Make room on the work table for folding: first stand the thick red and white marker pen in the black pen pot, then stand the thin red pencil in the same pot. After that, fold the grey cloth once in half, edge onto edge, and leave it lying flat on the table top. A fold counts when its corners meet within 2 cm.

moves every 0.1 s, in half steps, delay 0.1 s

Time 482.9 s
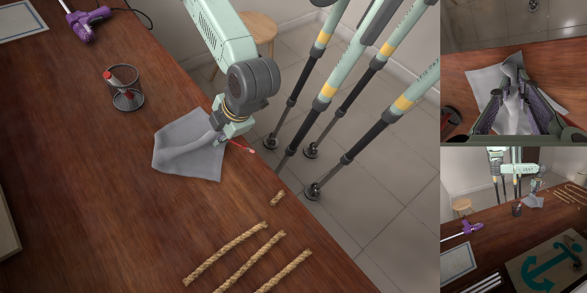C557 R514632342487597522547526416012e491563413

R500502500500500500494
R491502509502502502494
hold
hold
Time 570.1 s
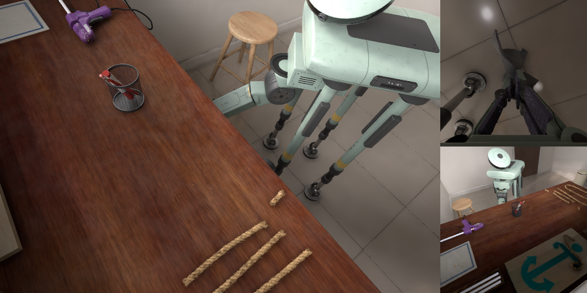C557 R564778364499600501402500479005e501724428

hold
hold
Re507512505
Re520532513
Re529544519
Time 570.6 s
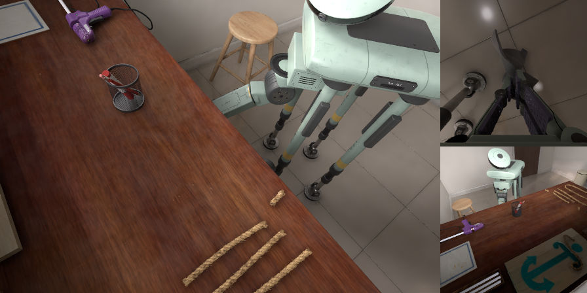C557 R564778364499600501402500479005e503727429

Re528538516
hold
hold
R500500500500498500500
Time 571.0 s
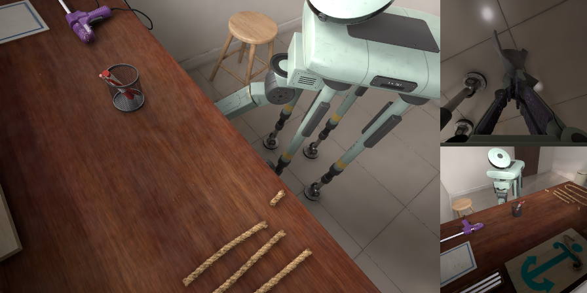C557 R564778364499600501402500479005e507732431

hold
hold
hold
hold
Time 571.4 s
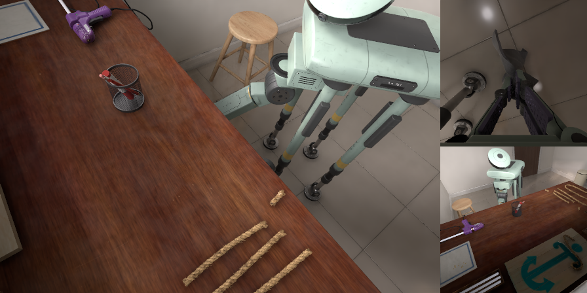C557 R564778364499600501403500478005e506732431

hold
R500498500
R500492500e502498500
R500486500e502490500
R500480500e502480500
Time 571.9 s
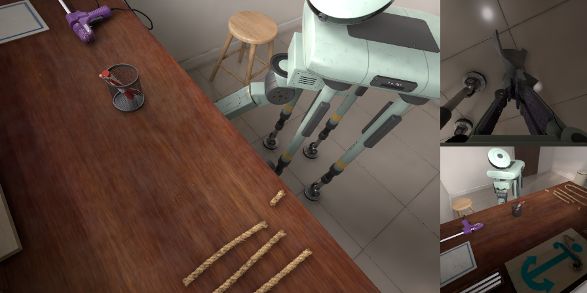C557 R564777364500600501403500478005e507731431

R500476500e500472500
R500468500e500466500
R500462500e500462500
R500456500e500460500
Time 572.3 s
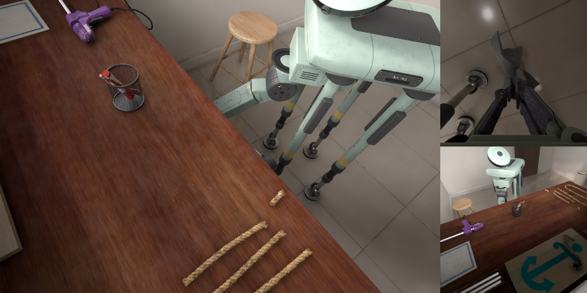C557 R564771364499600501402500478005e507724431

R500452500e500458498
R500448500e499456496
R500456500e500458498
R500460500e500460500
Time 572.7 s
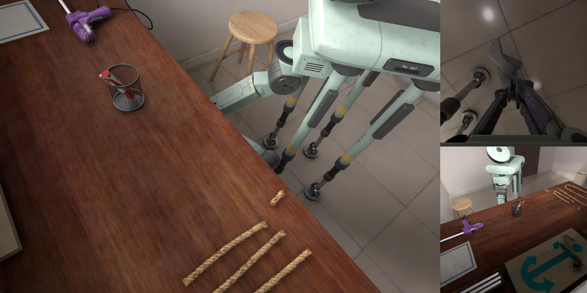C557 R564760364499600501402500478005e507715431

R500460500e500460500
R500458500e500460500
R500462500e500460500
R500462500e500462500
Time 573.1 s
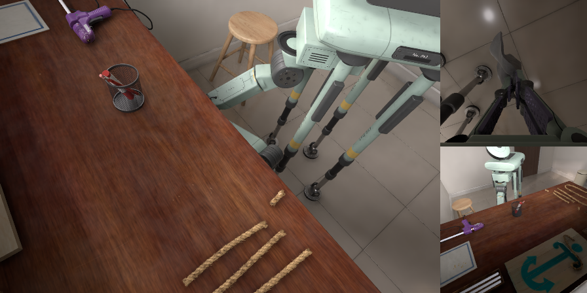C557 R564751364499600501402500478005e507706431

R500462500e500462500
R500462498e500460500
R500460500e500458500
R500460500e500460500
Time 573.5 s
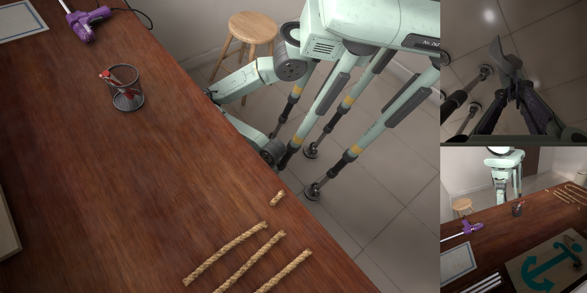C557 R564743364499600501402500478005e507697431

R500460500e500460500
R500460500e500460500
R500460500e500460500
R500460500e500460500
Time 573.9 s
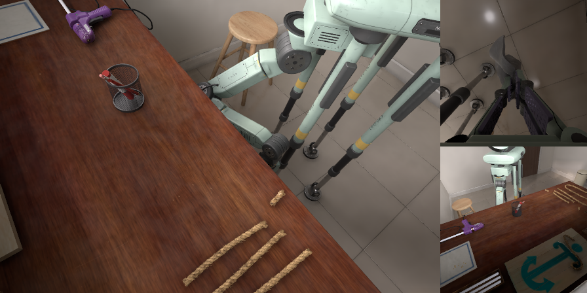C557 R564734364499600501402500478005e506689431

R500460500e500460500
R500462500e500462500
R500460500e500462500
R500460500e500462500
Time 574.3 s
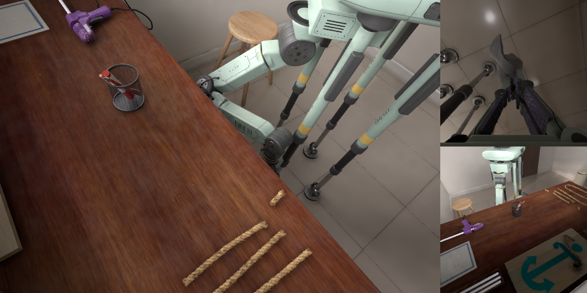C557 R564725364499600501402500478005e506680431

R500462500e500462500
R500462500e500462500
R500462500e500460500
R500464500e500462500
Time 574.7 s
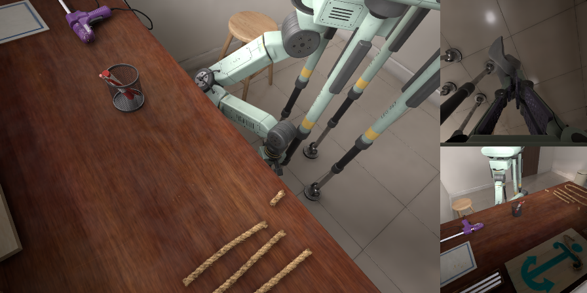C557 R564717364499600501402500478005e506672431

R500462500e500462500
R500464500e500464500
R500462500e500462500
R500464500e502462500
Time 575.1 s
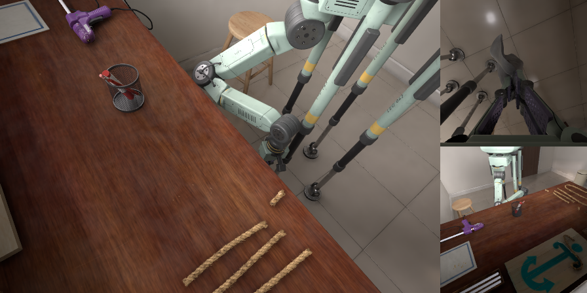C557 R564709364499600501402500478005e506663431

R500462500e502460500
R500460500e500458500
R500458500e500458500
R500460500e500460500
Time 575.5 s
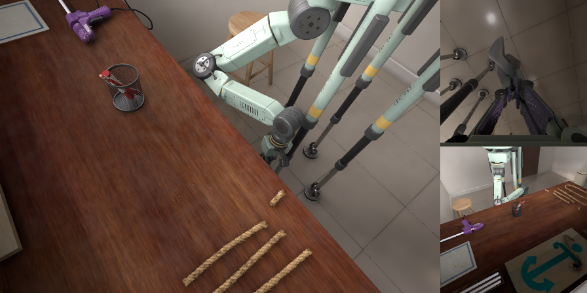C557 R564700364499600501402500478005e507655431

R500458500e500460500
R500460500e500460500
R500460500e500460500
R500460500e500460500
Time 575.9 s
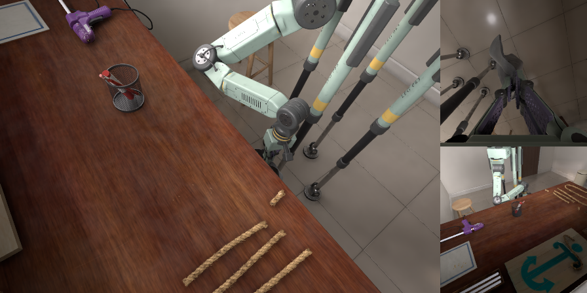C557 R564691364499600501402500478005e507646431

R500462500e500462500
R500462500e500462500
R500464500e500460500
R500472500e502462502
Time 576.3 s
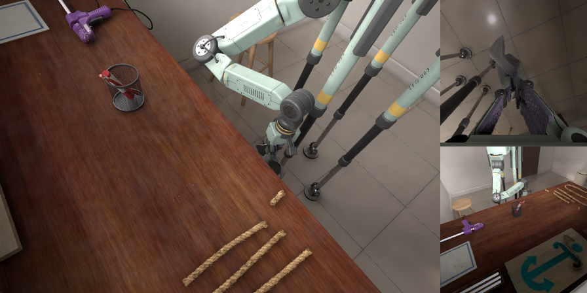C557 R564683364499600501402500478005e507637431

R500478500e501468504
R500484500
R500490500e500490500
hold
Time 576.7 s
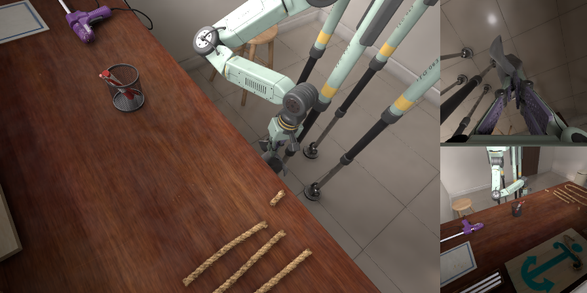C557 R564679364499600501402500478005e507633431

hold
hold
hold
hold
